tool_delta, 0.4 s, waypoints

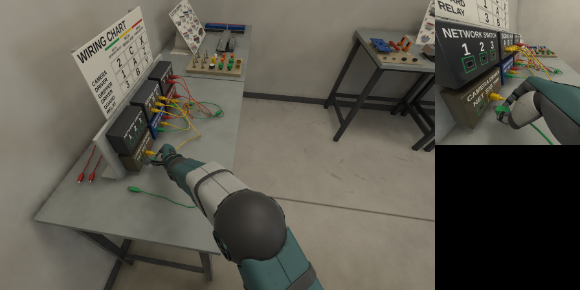R -242 639 482, -67 73 13, 15 -3 99, 3, tips 16 34 124, 16 59 126, 7 45 63. Base. Head 53 49. Camera 698, 0 75 66, 100 0 0

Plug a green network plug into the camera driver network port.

R499498505495505496497t502516495i503483494m500500499 B500500500
